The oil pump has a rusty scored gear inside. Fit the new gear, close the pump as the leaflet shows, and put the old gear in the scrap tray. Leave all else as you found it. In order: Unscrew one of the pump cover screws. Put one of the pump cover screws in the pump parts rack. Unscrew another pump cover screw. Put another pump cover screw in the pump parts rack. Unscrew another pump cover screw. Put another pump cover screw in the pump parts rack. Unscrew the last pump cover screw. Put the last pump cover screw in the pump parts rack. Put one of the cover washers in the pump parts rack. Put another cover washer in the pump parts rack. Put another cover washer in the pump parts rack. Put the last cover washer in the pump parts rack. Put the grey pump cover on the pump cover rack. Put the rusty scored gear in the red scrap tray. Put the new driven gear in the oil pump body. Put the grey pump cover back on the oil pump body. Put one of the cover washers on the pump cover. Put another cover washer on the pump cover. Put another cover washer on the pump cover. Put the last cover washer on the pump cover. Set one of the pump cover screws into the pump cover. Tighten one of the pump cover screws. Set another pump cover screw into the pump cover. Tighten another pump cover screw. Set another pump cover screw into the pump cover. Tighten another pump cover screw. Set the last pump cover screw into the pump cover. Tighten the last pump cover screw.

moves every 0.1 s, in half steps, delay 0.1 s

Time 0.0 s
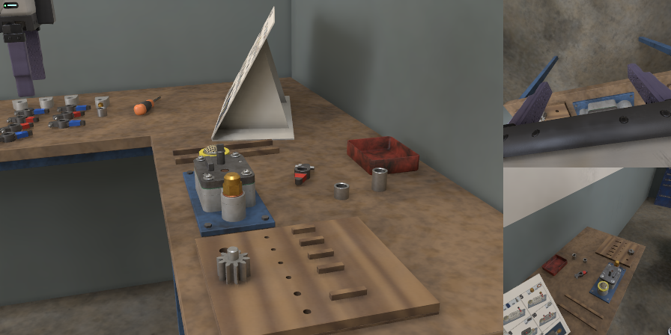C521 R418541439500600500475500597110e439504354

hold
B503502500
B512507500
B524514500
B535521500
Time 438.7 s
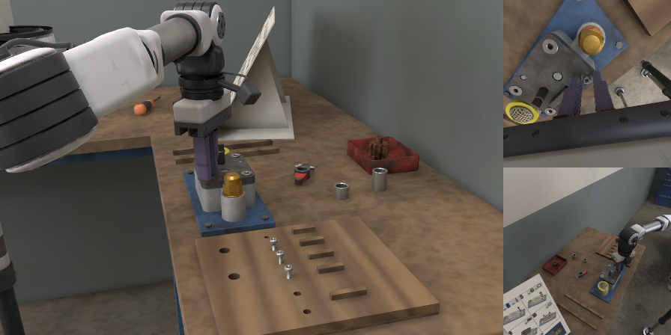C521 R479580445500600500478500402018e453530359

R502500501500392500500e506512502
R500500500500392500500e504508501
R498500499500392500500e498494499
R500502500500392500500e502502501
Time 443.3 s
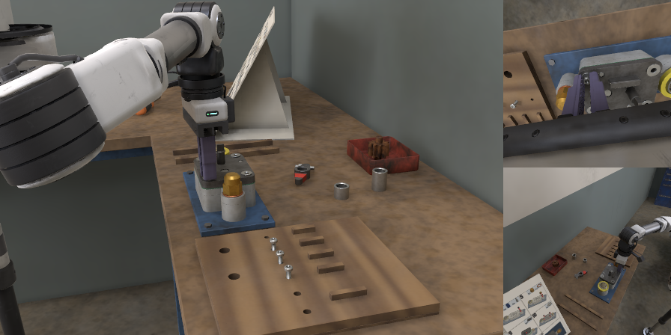C521 R480580445501600500477500597010e453531359

R498500499500610500500
R498500501500608500500
R498500501500608500500e477444508
R498500499500610500500e484464506
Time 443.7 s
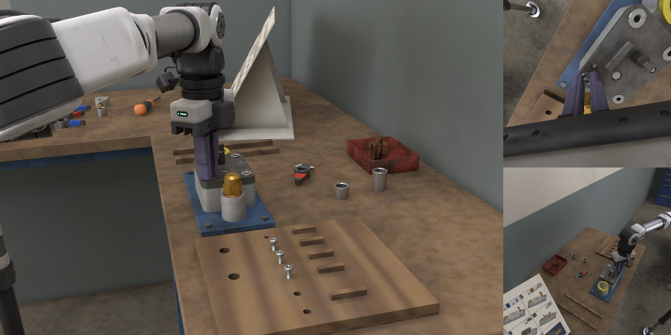C521 R479580445500600500554500584010e449521360

R498500499500610500500e493486502
R500500500502610501500e502508499
R500500500500608500500e498498499
R500500500500608500500e500502500
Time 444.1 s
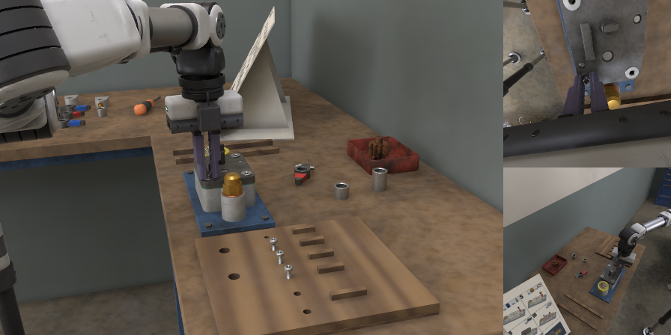C521 R479580445500600500598500521010e448517360

R498500499500608500500e498492501
R498500499500608500500e502502499
R498500501500610500500e502502501
R499500502500610500500e502508501
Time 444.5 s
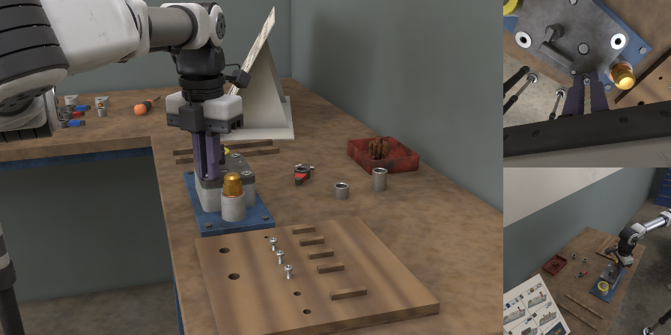C521 R479580445500600500584500445010e447516360

R499500502500608500500e499496502
R500500500500608500500e502500501
R500500500500608500500e498494499
R498500499500608500500e500500500
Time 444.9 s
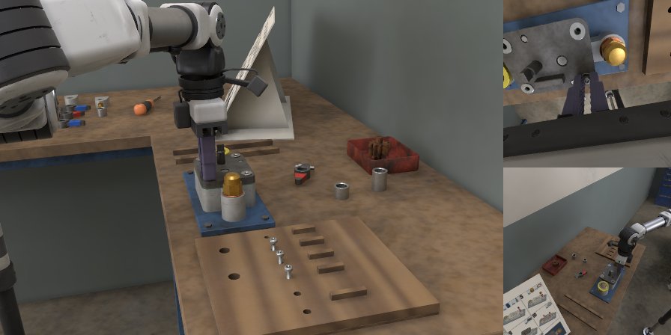C521 R479580445500600500519500402010e448516360

R498500499500608500500e498494501
R498500499500608500500e500500500
R498500499500608500500e502508499
R498500499500598500500e502508499
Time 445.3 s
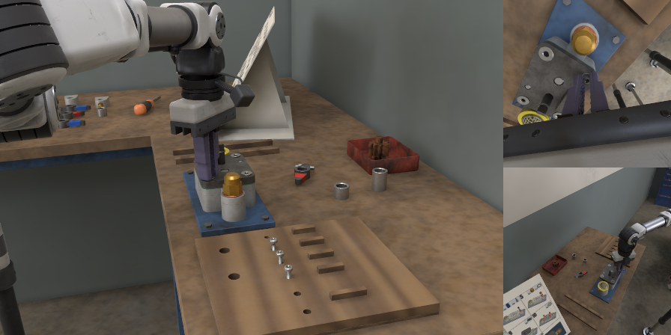C521 R479580445500600500436500423010e447516360

R498500499500584500500e495490503
R498500499500562500500
R498500499499542502500
R498500499499522502500
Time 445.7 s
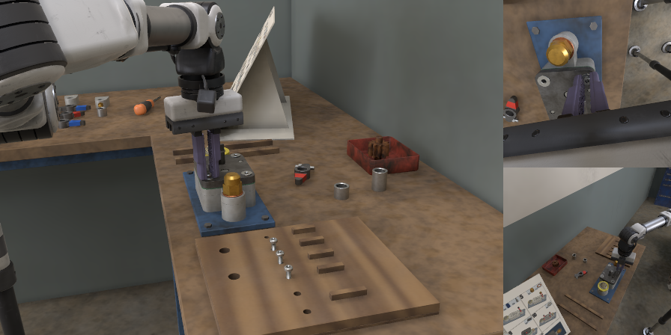C521 R480580445501600500407501464010e447514361

hold
R498500499500500500500
hold
R498500499500498500515
R498500499500498500508
hold
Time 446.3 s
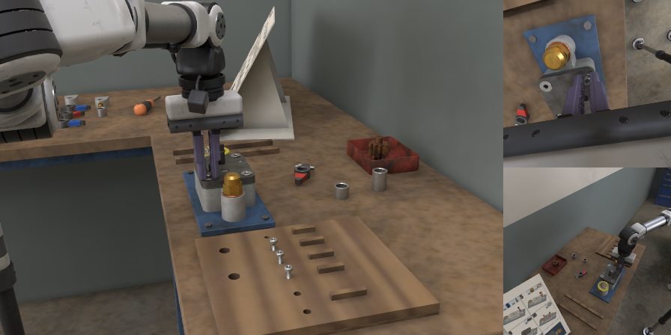C521 R480580445500600500403500474010e446513361

hold
R500500500500498500500
R502500501500488500500
R500500500500474500500
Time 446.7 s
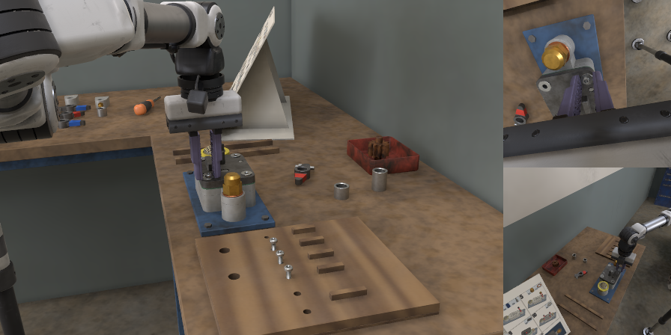C521 R479580445500600500404500473018e446513361

R500500500500454500500
R500500500500434500500
R500500500500414500500
R500500500500400500500e521554491
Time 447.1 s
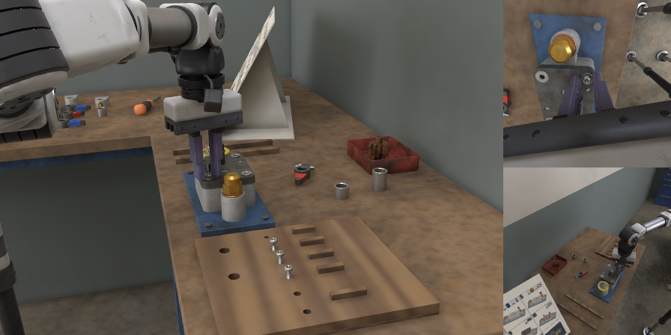C521 R479580445500600500417500445018e448517360

R500500500500392500500e524558494
R500500500500392500500e521552498
R500500500500392500500e519548499
R500500500500392500500e518548501
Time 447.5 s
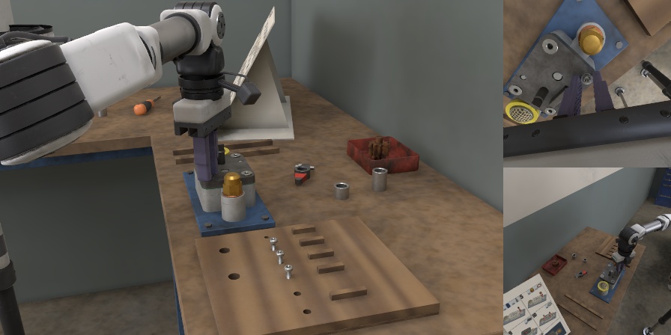C521 R479580445500600500487500401018e453531359

R502502501500392500500e514536502
R500502500500392500500e504508501
R500500500500392500500e504508501
R500500500500392500500e498496499
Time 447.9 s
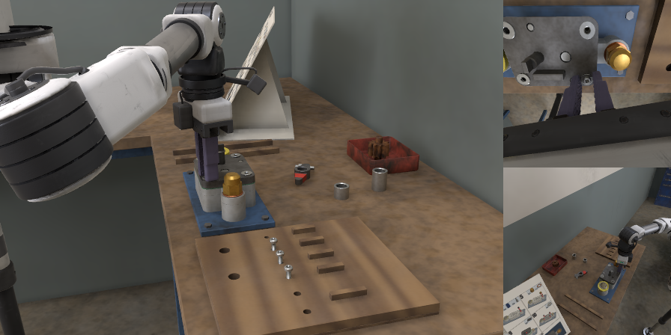C521 R479580445500600500554501416018e455535359

R500500500500392500500e500502500
R501500498500392500500e494488498
R500500500500390500500
R500500500500392500500e500498500
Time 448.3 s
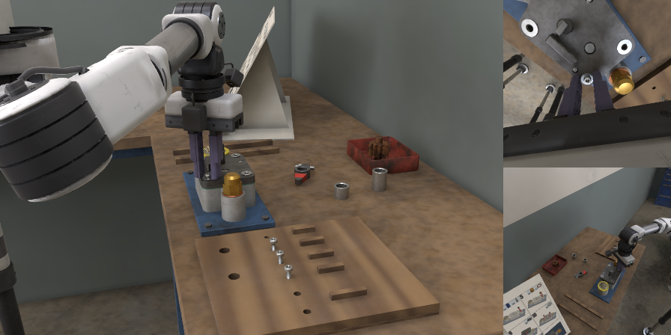C521 R479580445500600500598500479018e454535359

R499500502500392500500e500498500
R500500500500392500500e502504501
R500500500500390500500e500500500
R500500500500392500500e500498500
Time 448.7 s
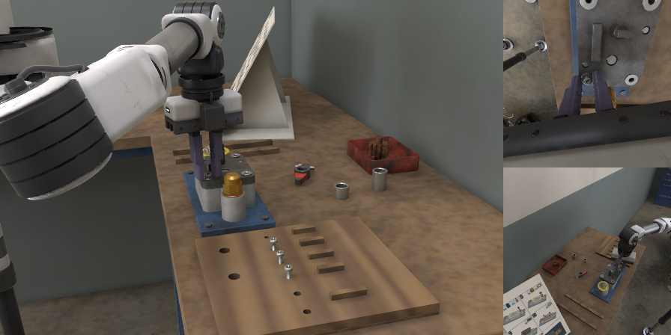C521 R479580445500600500583500555018e455536359

R500500500500392500500e496492499
R501500498500392500500e500506500
R501500498500392500500e496496499
R500500500500392500500e502502501
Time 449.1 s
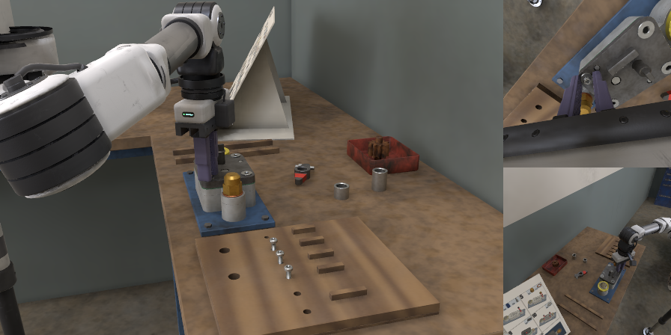C521 R479580444500600500519500598018e454535359

R500500500500392500500e501498502
R500500500500392500500e501500502
R500500500500402500500e505512504
R499500502500416500500
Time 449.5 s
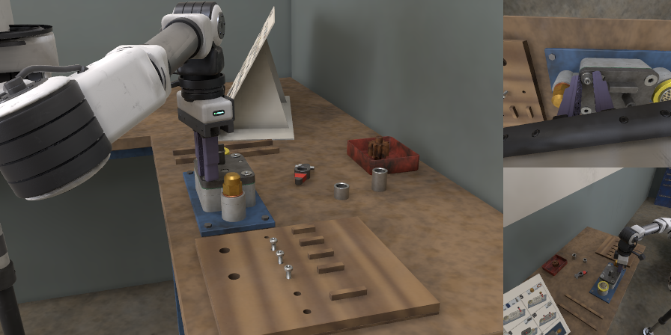C521 R480580445500600500437500577018e455536359

R499500502500438500500
R500500500500460500500
R500500500500480500500
hold
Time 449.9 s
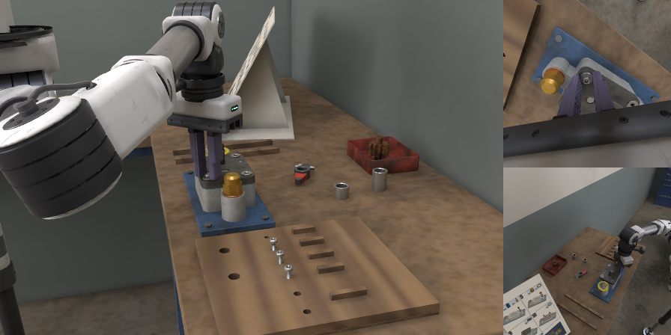C521 R479580445500600500412500548018e456540359

hold
R500500500500500500482
hold
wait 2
R500500500
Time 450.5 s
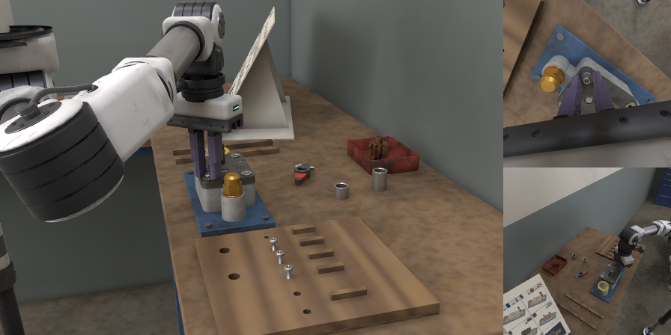C521 R480580445500600500411500545010e457541359

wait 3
R500500500500502500500
R500500500500512500500
R500500500500524500500
R500500500500546500500
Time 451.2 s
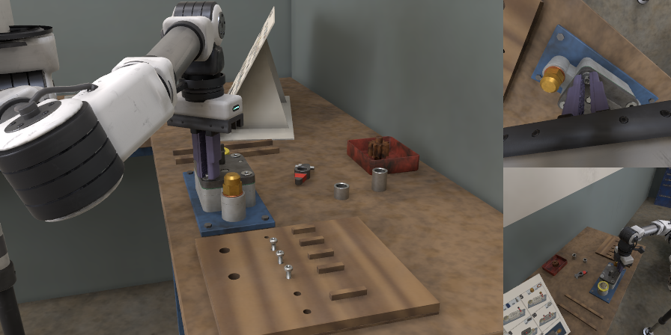C521 R480580445500600500413500550010e456540359

R500500500500566500500
R500500500500586500500
R500500500500600500500e484450500
R500500500500608500500e481446501
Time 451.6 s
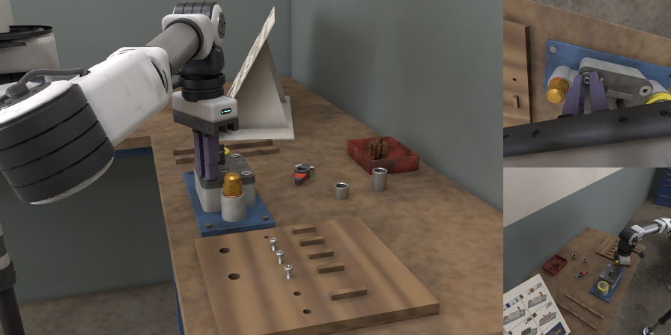C521 R480580445500600500442500582010e455535359

R500500500500608500500e481448503
R500500500500608500500e481450503
R500500500500608500500e482448505
R500500500500608500500e481448507
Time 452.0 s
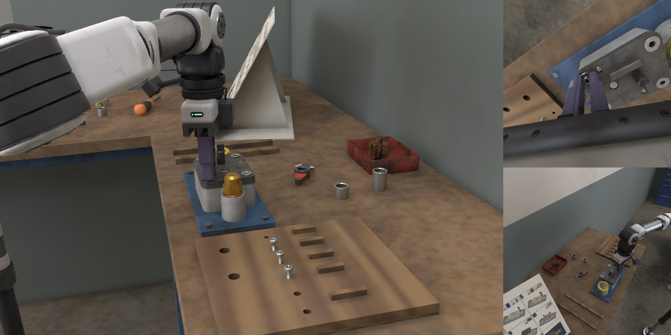C521 R480580445500600500517500599010e450524359

R500500500500608500500e483458508
R500500500500608500500e493484504
R500500500500608500500e502506499
R500500500500608500500e502504499
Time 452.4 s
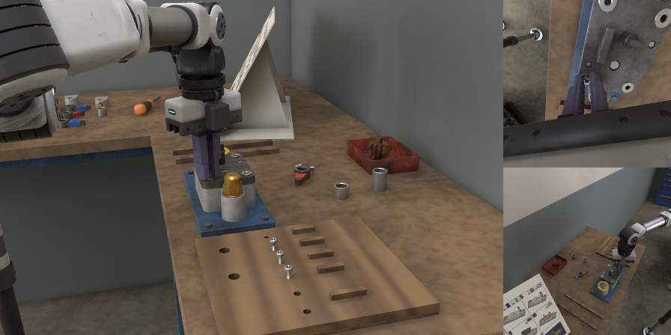C521 R479580445500600500582500557010e447516361

R499500502500608500500e500502500
R500500500500610500500e498496501
R500500500500610500500e500500500
R499500502500608500500e500496500
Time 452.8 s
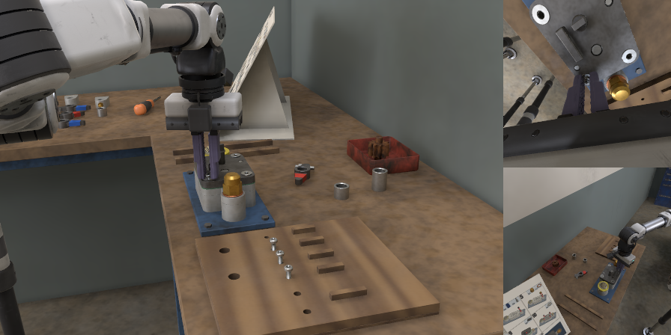C521 R479580445500600500598500481010e447516360

R499500502500608500500e504508499
R499500502500608500500e500496500
R500500500500608500500e502504499
R500500500500608500500e498494501
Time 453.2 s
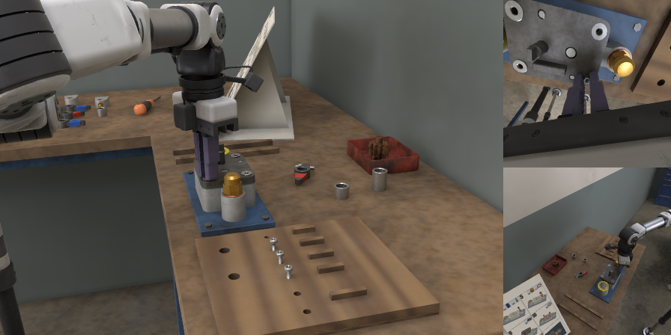C521 R479580445500600500556500417010e448516360

R500500500500608500500e500502500
R500500500500608500500e497492503
R500500500500610500500e502502501
R500500500500610500500e500502500
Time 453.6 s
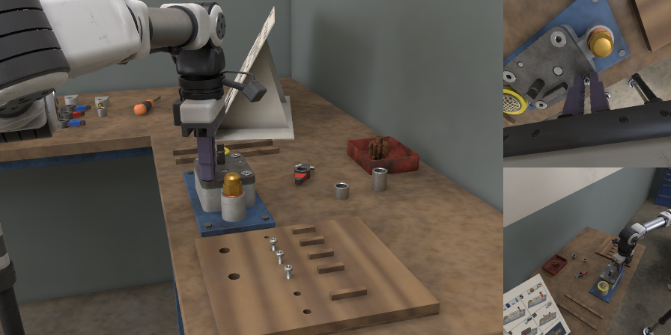C521 R479580445500600500480500402010e447516360

R500500500500606500500e502508499
R500500500500596500500e498492501
R500502500500584500500e490474506
R500502500500564500500e490474507
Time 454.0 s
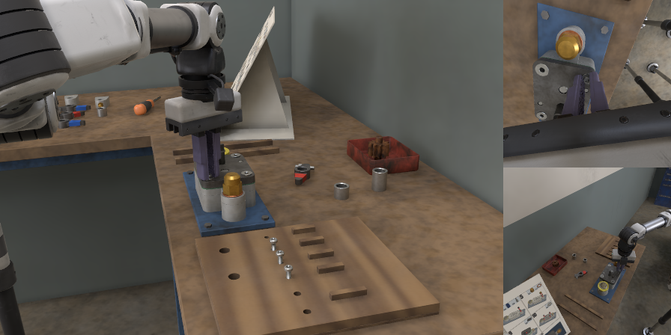C521 R480580445500600500418500443010e447516360

R500502500500542500500e499496502
R500502500500522500500e504508499
hold
hold
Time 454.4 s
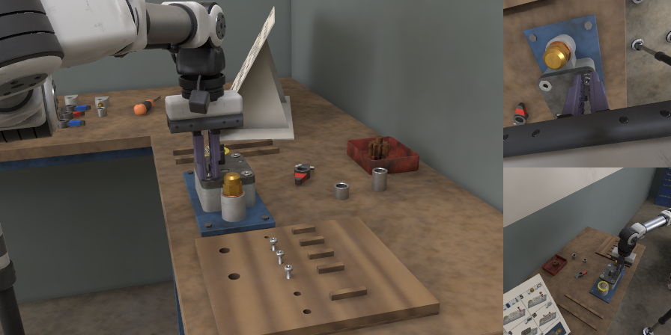C521 R480580445500600500404500473010e447513361

hold
R499502502500498500514
R499502502500498500508
hold
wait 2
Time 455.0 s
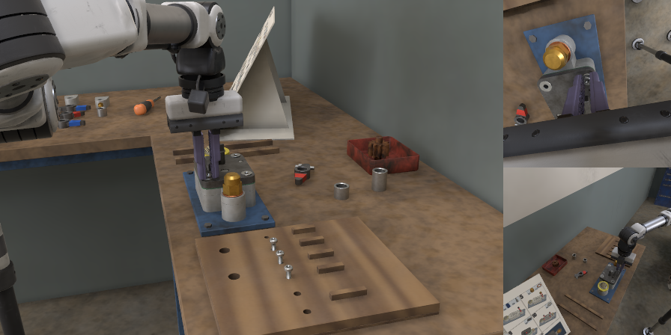C521 R480580445500600500403500474016e447514361

hold
R500502500500498500500
R500502500500488500500
R500502500500474500500
R500502500500454500500
